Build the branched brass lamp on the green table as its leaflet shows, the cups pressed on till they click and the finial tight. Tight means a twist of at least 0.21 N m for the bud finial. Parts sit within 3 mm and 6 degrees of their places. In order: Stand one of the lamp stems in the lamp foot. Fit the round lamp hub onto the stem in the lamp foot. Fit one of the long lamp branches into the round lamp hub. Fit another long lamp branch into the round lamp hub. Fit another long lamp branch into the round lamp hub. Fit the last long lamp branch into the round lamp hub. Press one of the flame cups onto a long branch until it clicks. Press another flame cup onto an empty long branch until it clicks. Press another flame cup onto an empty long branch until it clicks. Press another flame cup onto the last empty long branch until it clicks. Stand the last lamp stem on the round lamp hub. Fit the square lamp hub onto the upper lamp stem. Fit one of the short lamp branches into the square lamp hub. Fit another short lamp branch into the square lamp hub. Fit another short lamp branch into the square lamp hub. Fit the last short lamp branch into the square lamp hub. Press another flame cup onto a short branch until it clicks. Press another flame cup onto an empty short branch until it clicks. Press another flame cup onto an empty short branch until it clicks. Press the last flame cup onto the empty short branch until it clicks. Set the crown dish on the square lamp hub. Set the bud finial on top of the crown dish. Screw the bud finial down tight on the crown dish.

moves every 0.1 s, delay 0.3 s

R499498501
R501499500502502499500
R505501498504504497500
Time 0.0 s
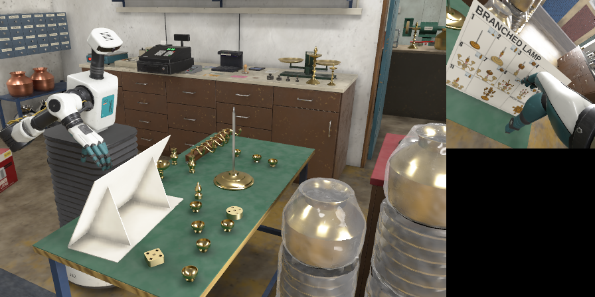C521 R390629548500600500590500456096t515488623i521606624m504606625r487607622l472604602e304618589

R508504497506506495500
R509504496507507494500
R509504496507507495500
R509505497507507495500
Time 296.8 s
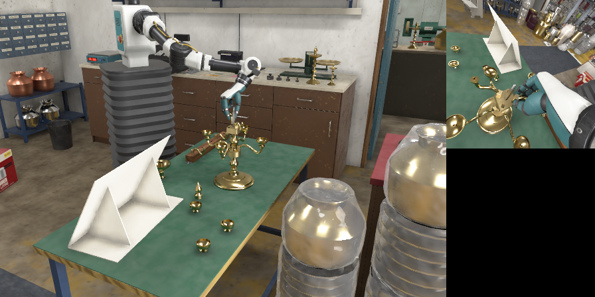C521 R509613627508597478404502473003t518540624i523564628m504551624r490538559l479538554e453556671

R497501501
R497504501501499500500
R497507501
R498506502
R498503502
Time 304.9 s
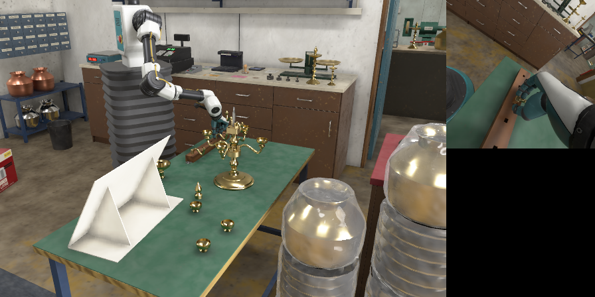C521 R490670732489599505545500589020t516528625i521563625m504563625r490538559l479538554e418589682

hold
Rt500509500i500496500
Rt500506500i500496500
Rt501510498
Rt501514496
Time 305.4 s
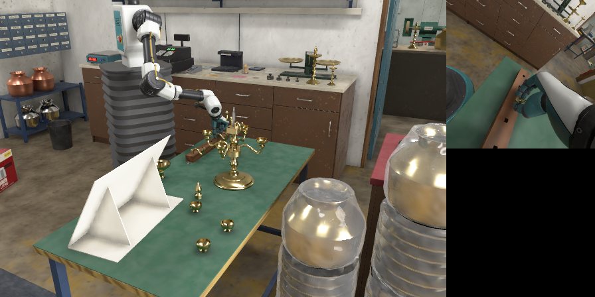C521 R490670732489599505545500589013t516534625i522561626m504563625r490538559l479538554e418589682

Rt502516495
Ri499495499
Rt501515495
hold
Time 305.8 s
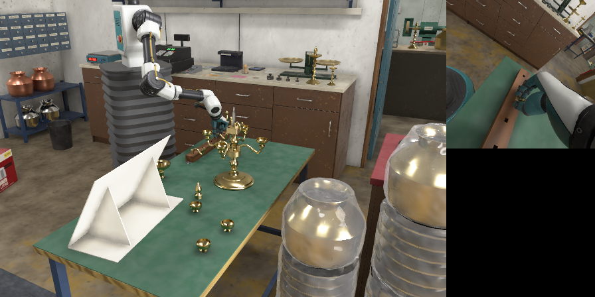C521 R490670732489599505545500589010t516537625i522562627m504563625r490538559l479538554e418589682

hold
Rt500500499m500496500
Rt501501499
Rt501500499m500496500
Rt502505498m500495500
Rt502510497
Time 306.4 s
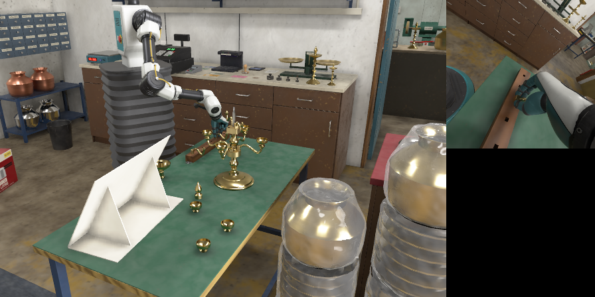C521 R489670732489599505545500589010t516537625i522562627m504561625r490538559l479538554e418589682

Rt502514496m500496500
hold
hold
Rt499503500m500496499
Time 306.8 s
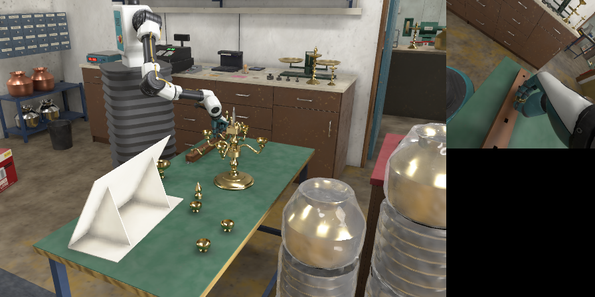C521 R490670732489599505545500589008t516536625i521561627m504557625r490538559l479538554e418589682

Rt499505500m500494498
Rt499507500m500493498
Rt500510498m501493497
R500498501t500511496
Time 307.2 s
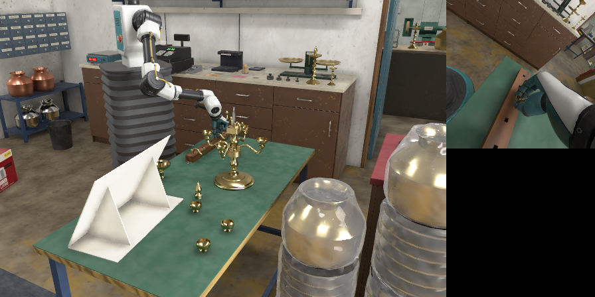C521 R490670732489599505545500589007t516537625i522562627m504556626r490538559l479538554e418589682

R500492501t499505498m501495497
R500484501
R500481501
R500480501
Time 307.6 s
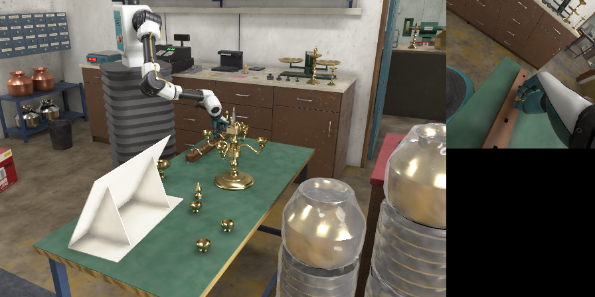C521 R490669732489599505545500589007t516536626i521561627m504554626r490538559l479538554e418588681

R501473500
R501468500
R500471501
R500478502
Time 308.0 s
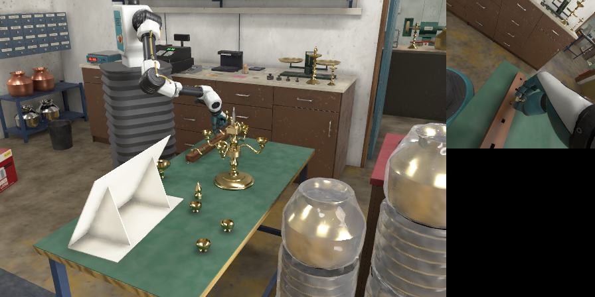C521 R490661732489599505545500589007t515535626i521560626m504554625r490538559l479538554e420581674

R500487502
hold
hold
hold
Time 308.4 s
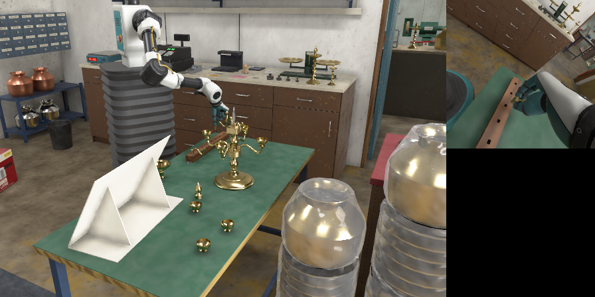C521 R490652732489599505545500589007t515535626i521560626m504553625r490538559l479538554e424573668

B499499500
B495498501
B490495502
B484492503
